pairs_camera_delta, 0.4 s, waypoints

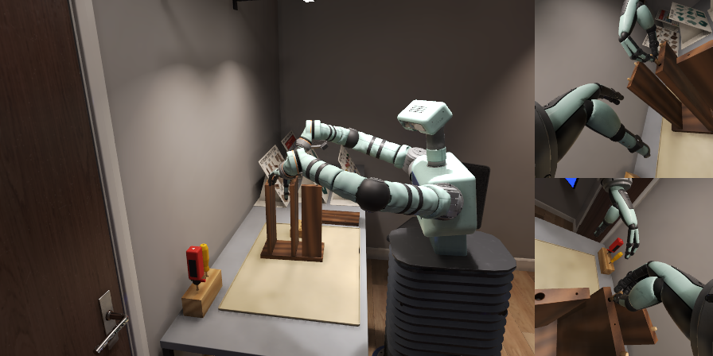R 101 -8 1517, -3 97 26, -84 11 -53, 0, tips 13 35 103, 20 47 105, 5 46 104. L 43 44 1401, -11 85 52, 49 50 -71, 81, tips 13 10 103, 17 -89 104, 4 -90 105. Base. Camera 821, -4 -95 -31

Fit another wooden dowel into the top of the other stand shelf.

R: position x=+1 y=+1 z=-1 thumb thumb_x=+1 thumb_y=+4 thumb_z=-1 index index_x=-1 index_y=-2 index_z=-1 middle middle_x=+0 middle_y=-2 middle_z=+0 | L: position x=+0 y=+0 z=+0 grip=-1 thumb thumb_x=+0 thumb_y=-1 thumb_z=+0 index index_x=+0 index_y=+0 index_z=+1 middle middle_x=+0 middle_y=+0 middle_z=+0 | base forward=+0 left=+0 turn_left=+0.0
